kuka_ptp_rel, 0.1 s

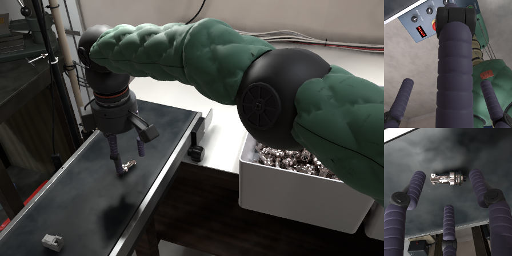R joints 27 71 -1 27 -19 74 -33, 669 -522 116, 0 -1 -100, -17 99 -1, 57. L joints -28 41 -3 71 -18 81 32, 571 -23 426, 0 0 -100, 0 -100 0, 102. Torso joints 387. Camera 351 -73 619, 27 -73 -63, -94 -33 -2

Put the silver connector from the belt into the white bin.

R: PTP_REL {A1 0.11, A2 0.25, A3 -0.01, A4 -0.12, A5 0.01, A6 -0.15, A7 -0.06}
